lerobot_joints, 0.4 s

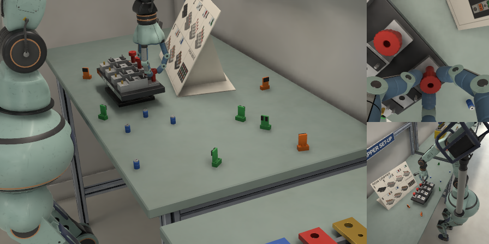R joints -2 6 128 -1 38 73, 347 9 109, 0 -1 -100, 33 -95 1, 20, tips 0 -16 147, 19 9 147, -15 10 147. Torso joints 285. Base. Camera -180 -1579 724, 33 84 -43, 92 -39 -6
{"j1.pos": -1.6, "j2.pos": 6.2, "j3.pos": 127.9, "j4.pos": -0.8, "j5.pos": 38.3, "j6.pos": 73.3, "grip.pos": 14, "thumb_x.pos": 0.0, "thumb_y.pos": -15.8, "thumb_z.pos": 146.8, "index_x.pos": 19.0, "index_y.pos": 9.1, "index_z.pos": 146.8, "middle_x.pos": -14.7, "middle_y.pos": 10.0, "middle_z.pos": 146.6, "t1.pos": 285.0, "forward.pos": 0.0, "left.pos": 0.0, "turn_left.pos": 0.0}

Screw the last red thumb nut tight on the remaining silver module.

{"j1.pos": -1.6, "j2.pos": 6.4, "j3.pos": 127.7, "j4.pos": -0.8, "j5.pos": 38.7, "j6.pos": 99.5, "grip.pos": 2, "thumb_x.pos": 0.0, "thumb_y.pos": 6.2, "thumb_z.pos": 133.8, "index_x.pos": -13.3, "index_y.pos": -3.2, "index_z.pos": 126.4, "middle_x.pos": 11.0, "middle_y.pos": -8.1, "middle_z.pos": 127.4, "t1.pos": 285.1, "forward.pos": 0.1, "left.pos": -0.2, "turn_left.pos": 0.0}
